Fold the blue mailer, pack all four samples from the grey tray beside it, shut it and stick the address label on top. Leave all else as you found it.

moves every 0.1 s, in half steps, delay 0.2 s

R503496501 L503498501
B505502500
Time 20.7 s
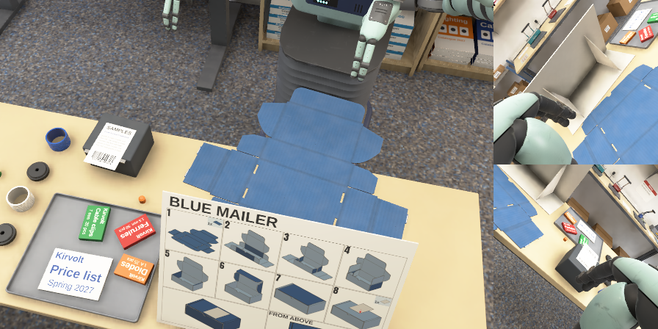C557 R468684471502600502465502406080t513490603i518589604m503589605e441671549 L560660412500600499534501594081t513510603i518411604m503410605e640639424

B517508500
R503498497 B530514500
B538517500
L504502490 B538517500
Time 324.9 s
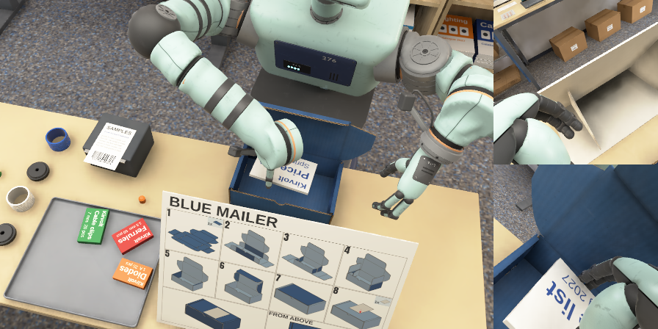C557 R521712378494599486533515593080t512489602i517588604m503587605e465639404 L562671344469591529525478594047t513491604i517431606m503431605e647663368

hold
hold
hold
hold
R497498503
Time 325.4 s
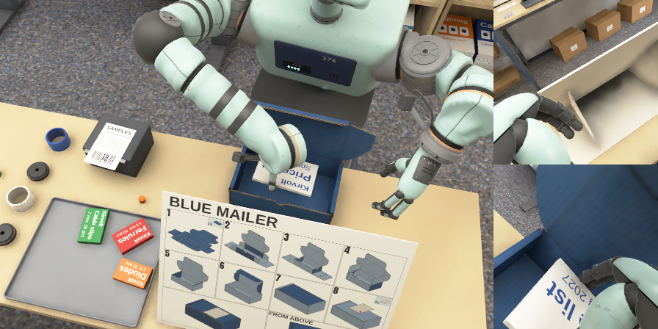C557 R522714378495599486530515594080t512489602i517588604m503587605e467640403 L562671344469591530525478594047t513491604i517431606m503431605e647663368

hold
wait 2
R500508504500498500500
R500520504502498499500
R500526504
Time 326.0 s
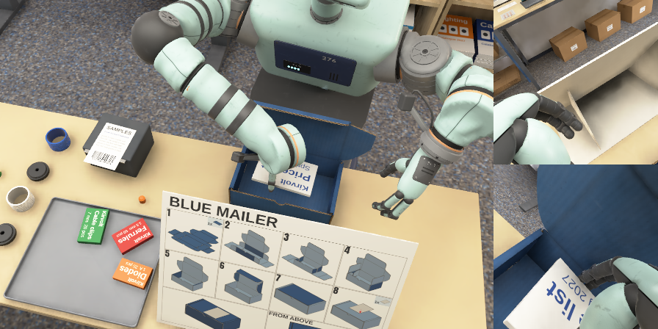C557 R522715378495599486530515594080t512489602i517588604m503587605e466640403 L562671344469591530525478594047t513491604i517431606m503431605e647663368

R500524504
R502522504502498499500
R502520504t500506502i500492503
R499520503
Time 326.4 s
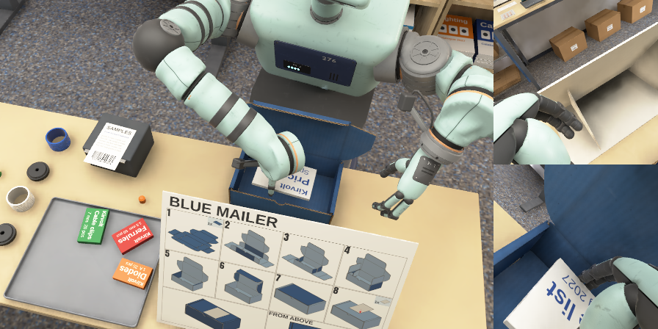C557 R522720378495599487529514595080t512489602i517588604m503587605e467644401 L562671344469590530525478594047t513491604i517431606m503431605e647663368

R499520503502500499500
R500518504
R500516504
R500516504502500499500
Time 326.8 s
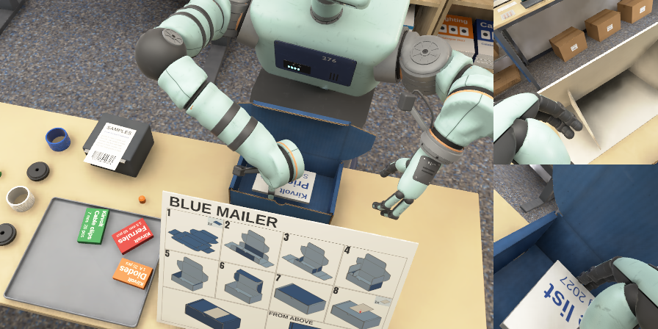C557 R522725378495599489529512595080t512486602i518587605m503586606e467647399 L562671344469591529525478594047t513491604i517431606m503431605e647663368

R500514504
R499514503501500497500e506512493
R499514503
hold
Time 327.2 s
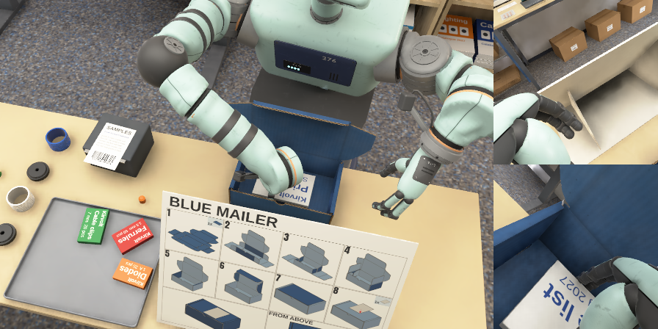C557 R522730379496599491529510595080t512486602i518588605m503586605e468650398 L562671344469591530525478594047t513491604i517431606m503431605e647663368

hold
hold
Rt500504501i500497501m500497500
Rt499500500i500499500m500499500
Rt500499499i500501500m500501500
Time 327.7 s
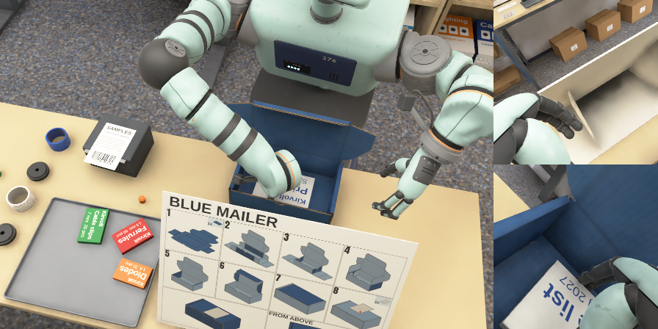C557 R522732379497600491529510595080t512486602i518588605m503586605e468651398 L562671344469591530525478594047t513491604i517431606m503431605e647663368

Rt500498499i500501500m500502500
Rt500499499i500503499m500503500
Rt500497498i500507496m500507497
Rt500499499i500505497
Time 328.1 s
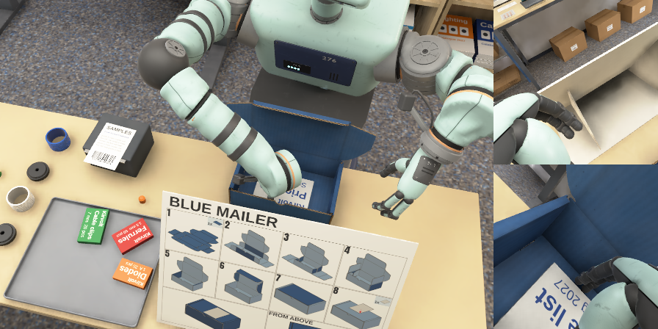C557 R522732379497600491529510595080t512485601i518588605m503587605e468651398 L562671344469591530525478594047t513491604i517431606m503431605e647663368

Rt500501500
Ri500503498m500502499
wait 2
R502496504
R502488504
R500478504m501501500
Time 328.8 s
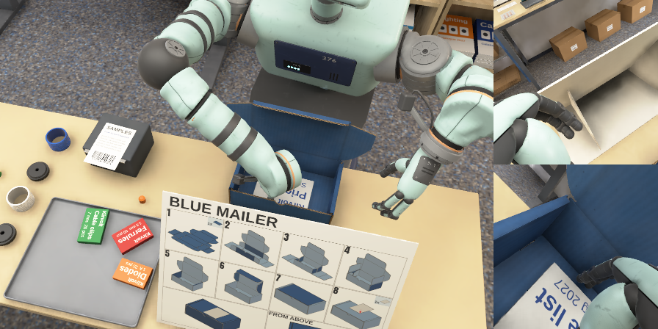C557 R522732379497600491529510595080t512484600i517591603m503594602e468651398 L562671344469590530525478594047t513491604i517431606m503431605e647663368

R498462505
R496444502m500501500
R494434500
R493430499503500501500
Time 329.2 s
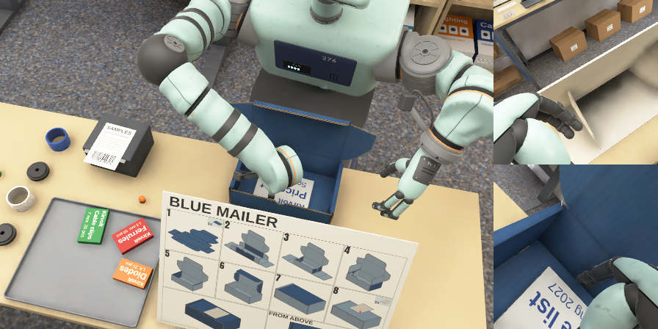C557 R522727379497600491529510595080t512484600i517591603m504595603e467648399 L562671344469590530525478594047t513491604i517431606m503431605e647663368

R493444499
R496474502500500500500
hold
hold
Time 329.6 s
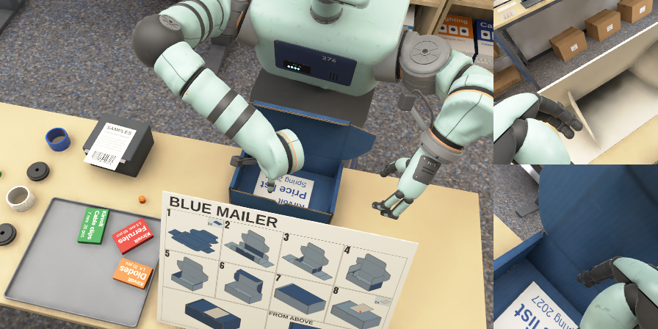C557 R521714379497600492529509595080t512484600i517591603m503595603e466641402 L562671344469591529525478594047t513491604i517431606m503431605e647663368

R474484496500514500500t500505503i500493502m500494503
R449470491498528501500t500510504m500488503
R438468491498534501500t500511504i500494501m500487502
R439476493498534501500t500510502m500494500
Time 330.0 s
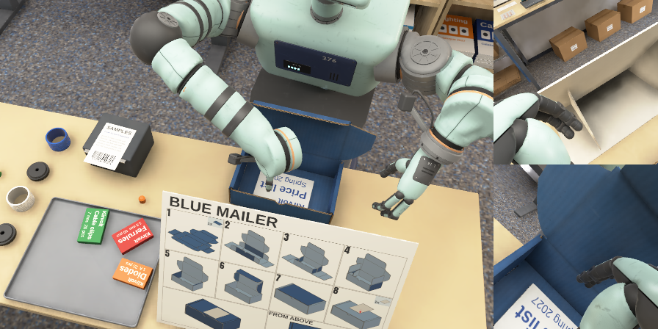C557 R519712378496600491533509594080t512485601i517589604m503594603e464640404 L562671344469590530525478594047t513491604i517431606m503431605e647663368

R444486495500532500500m500495500
R445494497502532499500e460500530
R443498498502534499500m500498500
R441498499501534497500i501503498
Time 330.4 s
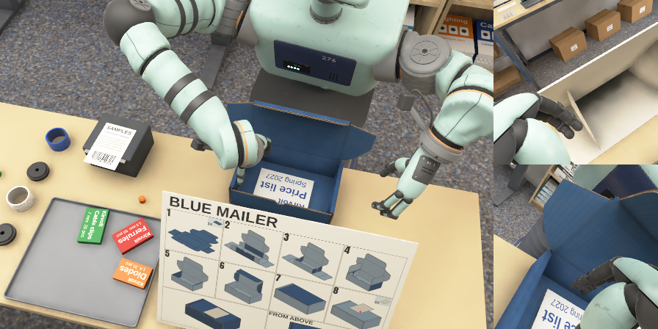C557 R505708376494599492556510582071t513498605i517580607m503582605e452639412 L562671344469591529525478594047t513491604i517431606m503431605e647663368

R441498499501532497500t500501500i501506498
R443498498501532497500t500505501i500504499m500498500
R445498497501532497500t501500500i500506498m500500501
R445496497504532498500t500499500i500502499m500501500
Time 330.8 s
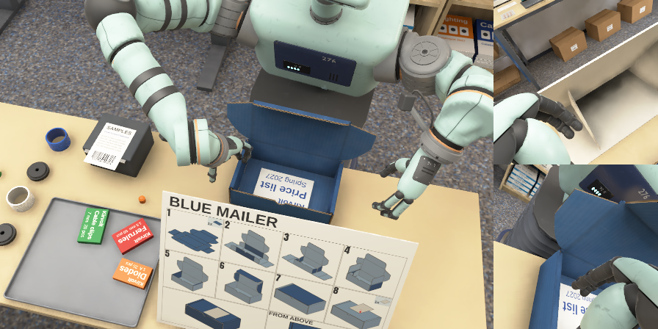C557 R492708376494600494575508566069t512499605i518580607m503580605e443639420 L562671344469590530525478594047t513491604i517431606m503431605e647663368

R445494497504534498500i500501499m500501500
R447494498501534497500i500501499
R449498497501532497500i500503499
R452500494501532497500
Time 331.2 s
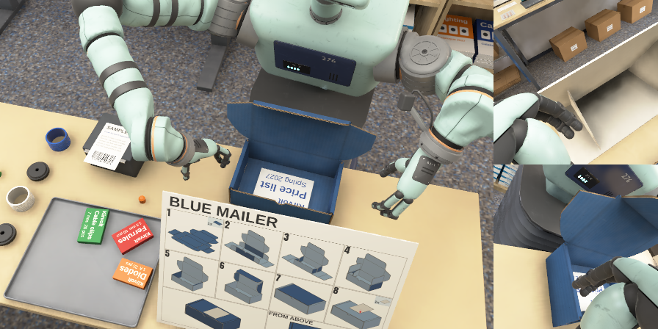C557 R479707375495600498589505545068t513499605i517580607m503580605e435642428 L562671344469590530525478594047t513491604i517431606m503431605e647663368

R457500490501532497500i500507498
R460500486502534499500t500505501i500504499m500498500
R463500483502534499500t500509501i500501500m500497500e493502509
R464500482500532500500t500510501i500498501m500496500
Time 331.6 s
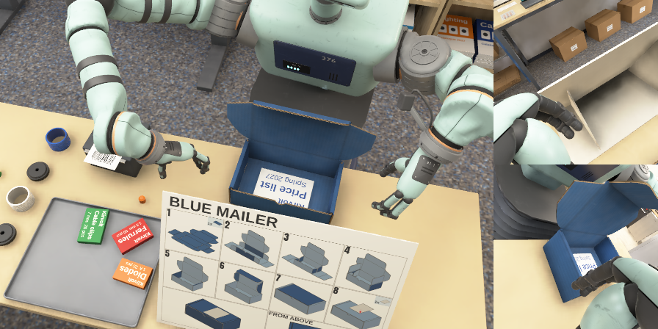C557 R469708374498600500598502521069t513499605i517580607m503580605e430644435 L562671344469591530525478594047t513491604i517431606m503431605e647663368

R466502486498532501500
R466506486498534501500t500505500i500498501
R464504482500534500500t500490499i501503499m500504500
R466502482500532500500i501503499m500504500
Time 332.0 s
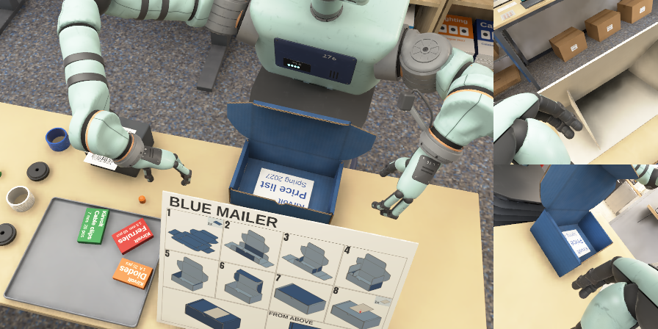C557 R460709371498600501600502496057t513508606i517579607m503577605e428645438 L562671344469591529525478594047t513491604i517431606m503431605e647662369

R469504483500532500500i500504498
R471508482498534501500i500504498
R472510479498534501500t500499499i500504498
R471510477499532503500i500504498
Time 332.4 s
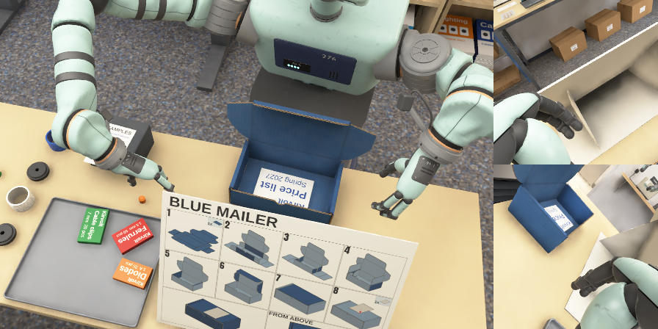C557 R453710367499600502596502471067t513500605i518579607m503580605e426646440 L562671344469591530525478594047t513491604i517431606m503431605e647662369

R472510475501532502500i500507498m500499500
R478510472500534500500t500505501i500503499m500498500
R483512475498534501500t500510501i500499500m500496500
R487516475498534501500t500511501i500497501
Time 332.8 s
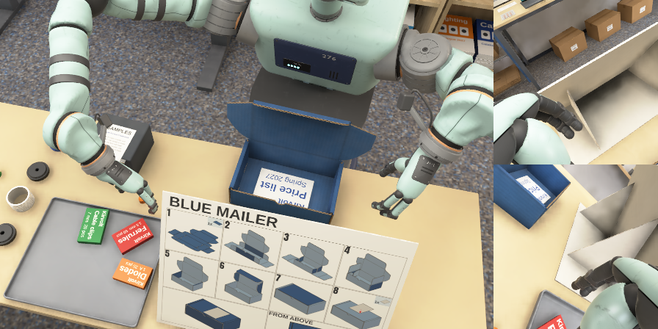C557 R447713362499600503585503448068t513499604i517580607m503580605e426647440 L562671344469591529525478594047t513491604i517431606m503431605e647662369

R491526469498534501500i500499500
R494536466498532501500t500492499i501504498m500503500
R496542474498528501500e511510469
R496540486498522501500t500491499i500504498m500503500
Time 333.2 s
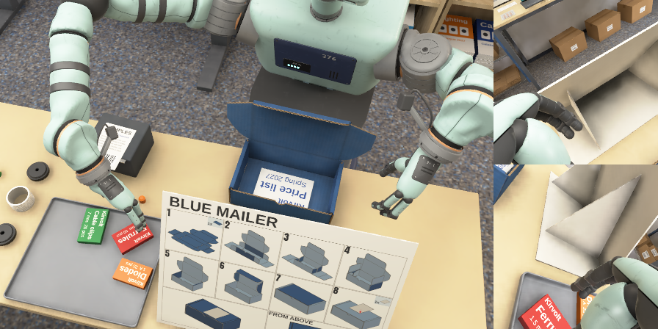C557 R444718356499600503569502427055t513509606i517577608m503576605e426648438 L562671344469591529525478594047t513491604i517431606m503431605e647662369

R498536494500512500500i500501499
R501530502500504500500
R502528506
R500524504
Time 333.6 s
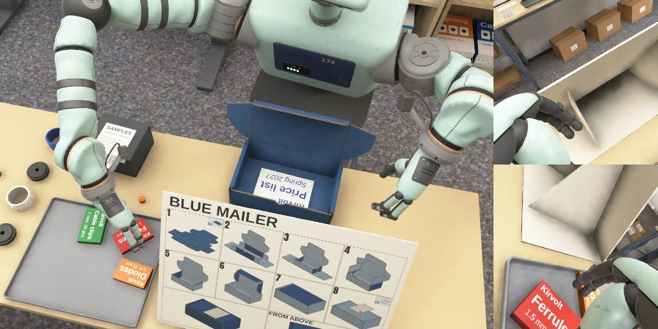C557 R443727351500600503556502417068t513500605i518581605m503580605e428650434 L562671344469591530525477594047t513491604i517431606m503431605e647663368

R499514503
R501504502
hold
hold
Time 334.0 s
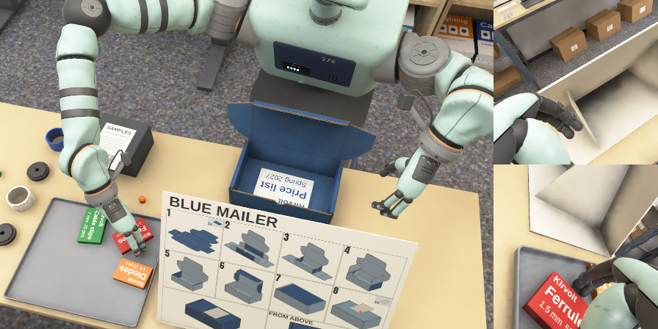C557 R443733352500600503556502417068t513499604i518580605m503580605e427653432 L562671344469591529525478594047t513491604i517431606m503431605e647663368

hold
hold
hold
R503496501
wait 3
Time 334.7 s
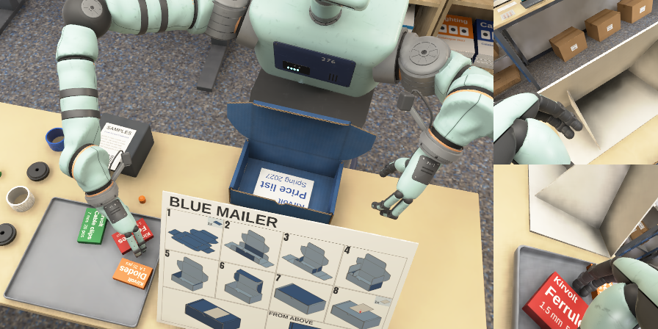C557 R443733352500600503556502417068t513499604i518580605m503580605e427653432 L562671344469591530525478594047t513491604i517431606m503431605e647663368

R501494502t500505500i500495500m500495500
R501492502
Rt500505500i500495500m500495500
Rt500505500i500495500m500495500
Rt500505500i500494500m500495500
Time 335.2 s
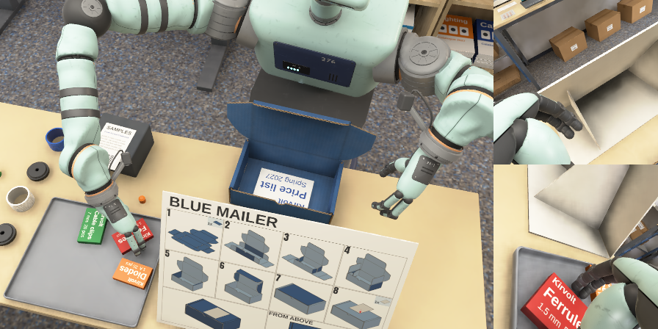C557 R443733352500600503556502417060t513503604i518576605m504575605e427653432 L562671344469591529525478594047t513491604i517431606m503431605e647663368

Rt500505500i500495500m500495500
Rt500504500i500495500m500495500
Rt500504500i500495500m500495500
Rt500501500i500499500m500499500
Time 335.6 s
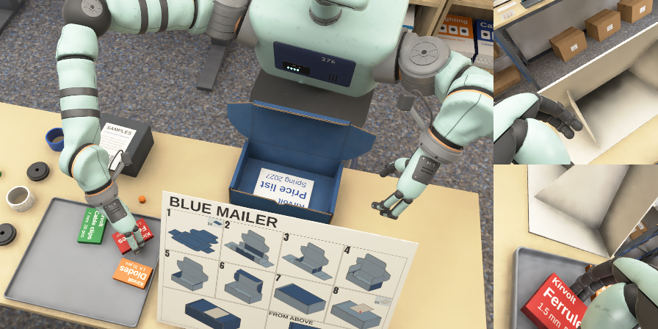C557 R443733352500600503556502417048t513508605i518569605m504569606e427653432 L562671344469591530525478594047t513491604i517431606m503431605e647663368

Rt500506500i500497500m500499500
Rt500512499i500494500m500498499
Rt501515498i500492499m500496499
R501494502
R499484503t501514498i500490499m500493499
R499472503
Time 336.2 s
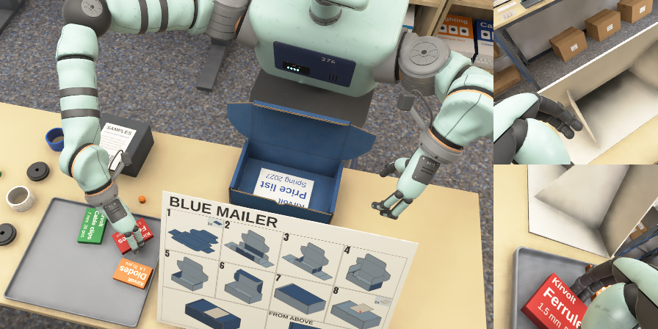C557 R443733352500600503556502417045t513510604i518568605m504568605e427653432 L562671344469591529525478594047t513491604i517431606m503431605e647663368

R501464502
R503462503500498500500m500494499
R503462507500492500500
R506462515500482500500
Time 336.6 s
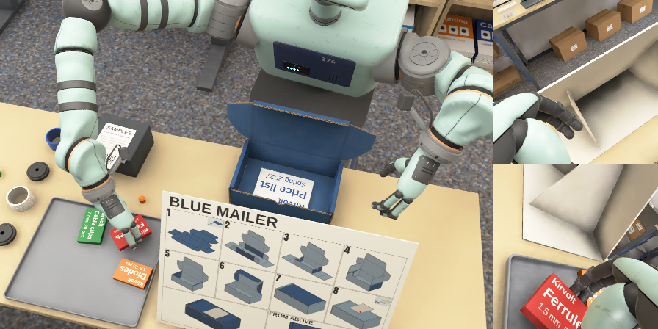C557 R443728352500600503556502417045t513510604i518567605m504568605e428650433 L562671344469591529525478594047t513491604i517431606m503431605e647663368

R510460524500476500500
R514458533500472500500
R515464537500468500500
R516472534500468500500
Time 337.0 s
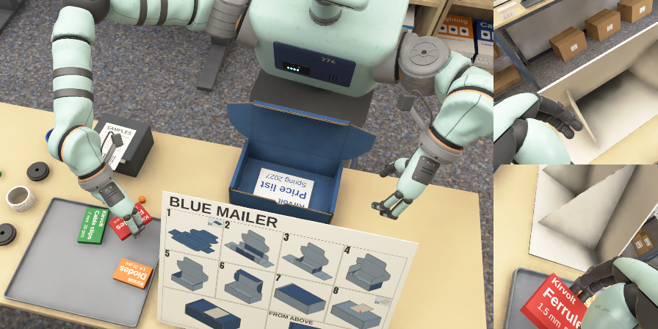C557 R444719355499600502567502426045t513510604i518567605m504568605e427648437 L562671344469591530525478594047t513491604i517431606m503431605e647663368

R518478532500470500500
R519482529502470499500
R522484526502468499500
R525484524500468500500
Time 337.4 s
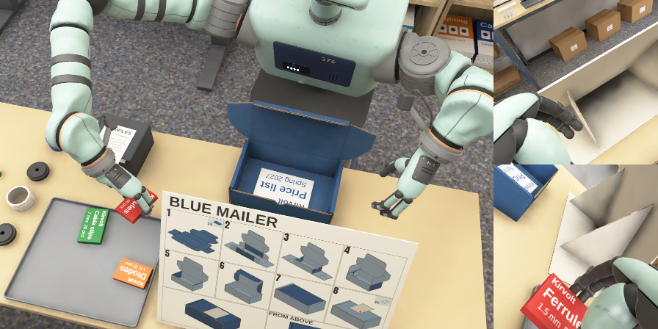C557 R447714362498600501582502443045t513510604i518567605m504568605e426647441 L562671344469591530525478594047t513491604i517431606m503431605e647663368

R528486525500470500500
R528484525502470499500
R528484525502470499500
R529486523500470500500
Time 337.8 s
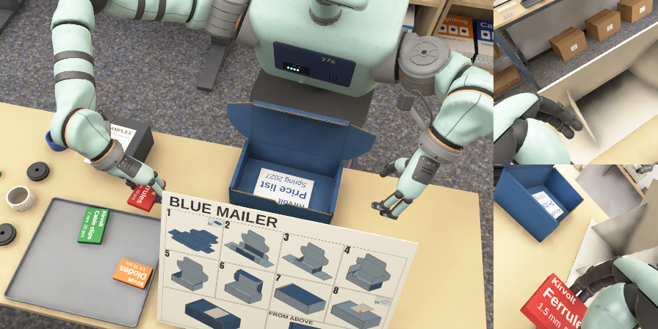C557 R452711366498600501593502465045t513510604i518567605m504568605e426647441 L562671344469591530525478594047t513491604i517431606m503431605e647663368

R530488520500468500500e510490483
R532490519500468500500
R534492518500470500500
R536496520502470499500
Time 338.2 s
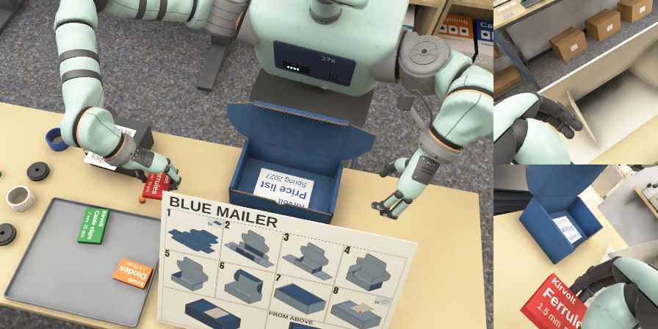C557 R458708370498600501599502488045t513510604i518567605m504568605e427645440 L562671344469591529525478594047t513491604i517431606m503431605e647663368

R536496518502470499500
R534496518500470500500
R536494518500468500500
R537494515500470500500
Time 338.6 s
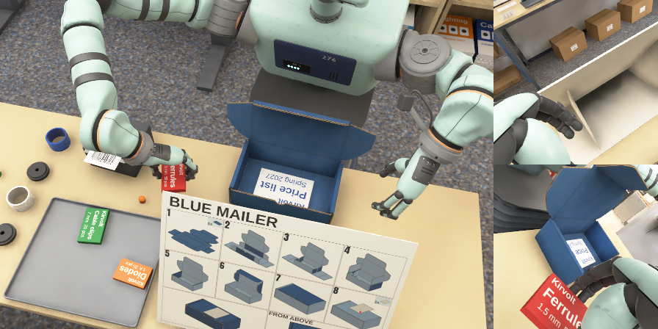C557 R466708373498600501599502511045t513510604i518567605m504568605e429644437 L562671344470591530525477594047t513491604i517431606m503431605e647663368

R540496512499470503500
R544496512499470503500
R548496510498470501500
R547496509498470501500
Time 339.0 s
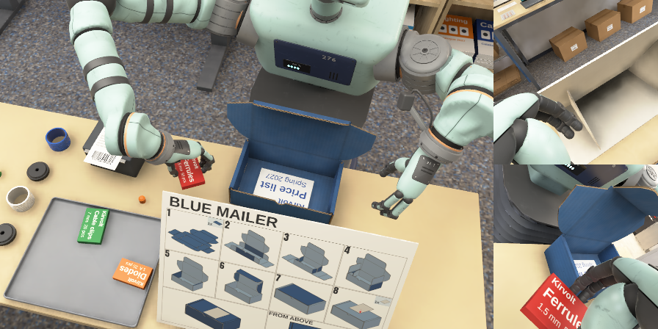C557 R475708375496600499594504534045t513510604i518567605m504568605e432643432 L562671344469591529525478594047t513491604i517431606m503431605e647663368

R549494508498470501500
R551494509499470503500e537488463
R553498508499470503500
R552500506498470501500
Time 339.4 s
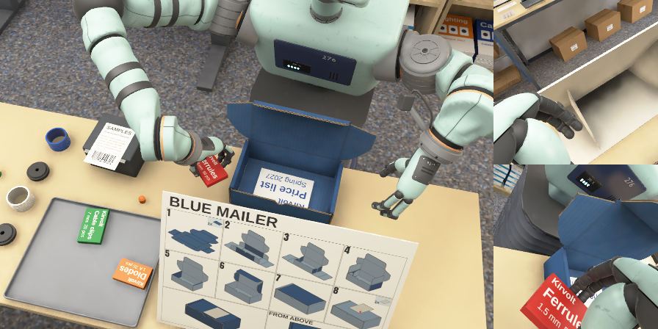C557 R485707376496600497584505555045t513510604i518567605m504568605e437641425 L562671344469591529525478594047t513491604i517431606m503431605e647663368

R552496506496470502500
R552494506496470502500
R554496506498468501500
R555500503498470501500
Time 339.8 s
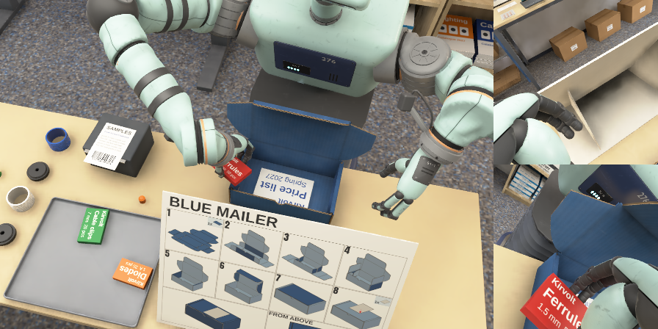C557 R498707377494600494569508572045t513510604i518567605m504568605e445639418 L562671344469591530525478594047t513491604i517431606m503431605e647663368

R557502502498474501500
R564504502500476500500
R572506500502480499500
R579508502500480500500
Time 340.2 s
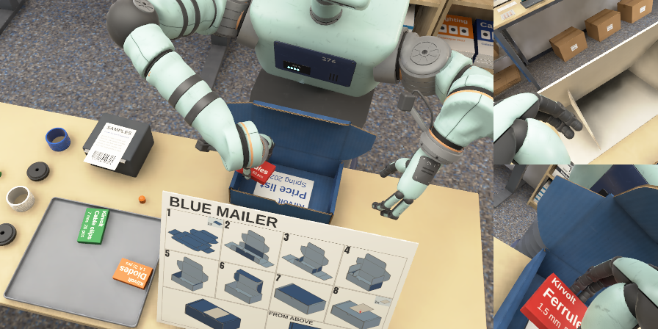C557 R511708376495600493551509586045t513510604i518567605m504568605e455639410 L562671344469591530525478594047t513491604i517431606m503431605e647663368

R575510499499480498500
R568510496499482498500e568512470
R553512497501482497500
R538516502501484497500
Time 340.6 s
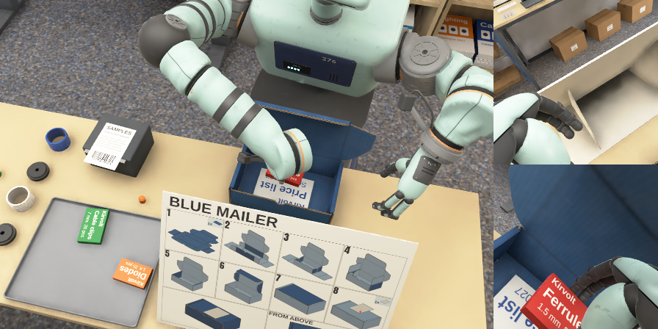C557 R528710375496600493537508593045t513510604i518567605m503568605e469641402 L562671344469591530525478594047t513491604i517431606m503431605e647663368

R525528503
R518534501500498500500
R510538502502500499500
R503540503t502515499i499491499
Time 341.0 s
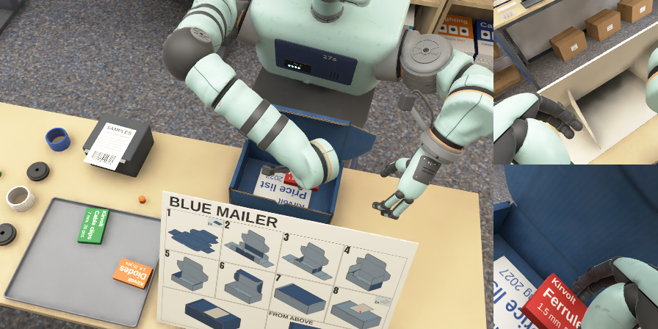C557 R536716375497600494528507596045t513510604i518567605m503568605e479644397 L562671344469591530525478594047t513491604i517431606m503431605e647663368

R502534504
R502530504
R500524504
R499522503
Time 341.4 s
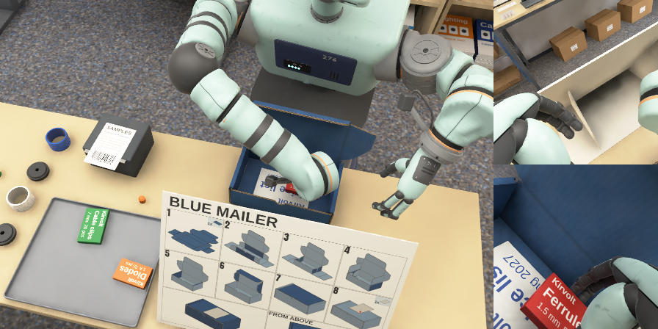C557 R538724375497600495528506596044t514510605i518567605m503567605e481650395 L562671344469591530525478594047t513491604i517431606m503431605e647663368

R498520501
R496516502
R497508503
Rt500515498m501495499
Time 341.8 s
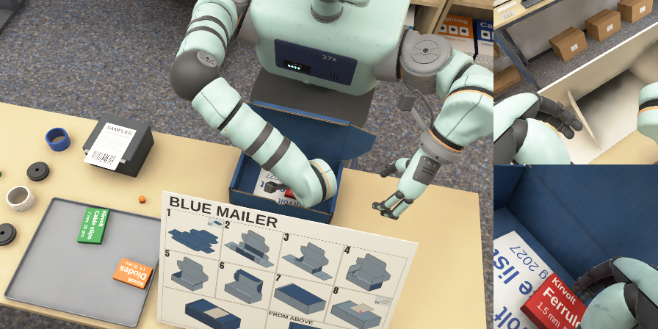C557 R538730375497600495528506596044t514510605i518567605m503567605e482654393 L562671344469591530525478594047t513491604i517431606m503431605e647663368

hold
hold
hold
hold
